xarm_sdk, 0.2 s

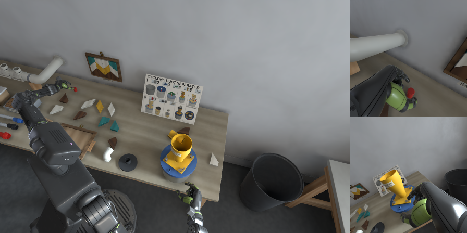R 386 -377 303, 1 88 -47, 100 -1 1, 24, tips 15 20 125, 15 74 126, 6 43 74, -10 40 66, -21 39 60. L 365 809 76, 71 -8 -70, -12 -99 0, 28, tips 15 -17 124, 15 -77 126, 7 -43 74, -10 -40 66, -22 -39 60. Base. Camera 71 -547 1314, 46 40 -80, 73 -68 7
right.set_servo_cartesian([386.0, -377.0, 303.2, 178.8, -62.2, 90.6])
right.set_gripper_position(210)
right.move_thumb(14.7, 19.9, 124.6)
right.move_index(14.7, 73.8, 125.9)
right.move_middle(6.3, 43.5, 74.4)
right.move_ring(-9.8, 39.9, 65.9)
right.move_little(-21.3, 39.2, 59.9)
left.set_servo_cartesian([364.7, 809.0, 76.4, -179.6, -45.3, -7.2])
left.set_gripper_position(252)
left.move_thumb(15.1, -16.7, 124.1)
left.move_index(15.2, -76.9, 125.6)
left.move_middle(6.6, -43.4, 74.4)
left.move_ring(-10.1, -40.4, 65.8)
left.move_little(-21.6, -38.8, 59.7)
base.move(0.0, 0.0, 0.0)

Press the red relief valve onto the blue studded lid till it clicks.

right.set_servo_cartesian([386.3, -376.8, 303.1, 178.9, -62.2, 90.5])
right.set_gripper_position(207)
right.move_thumb(14.8, 19.7, 124.6)
right.move_index(14.5, 73.9, 125.8)
right.move_middle(6.2, 43.2, 74.8)
right.move_ring(-9.8, 40.0, 65.9)
right.move_little(-21.7, 39.1, 60.3)
left.set_servo_cartesian([375.7, 811.2, 56.8, -179.6, -45.4, -7.2])
left.move_thumb(15.3, -17.3, 124.1)
left.move_index(15.2, -76.1, 125.6)
left.move_ring(-10.2, -40.5, 65.9)
left.move_little(-21.1, -38.5, 60.2)
base.move(-0.1, -0.1, 0.0)
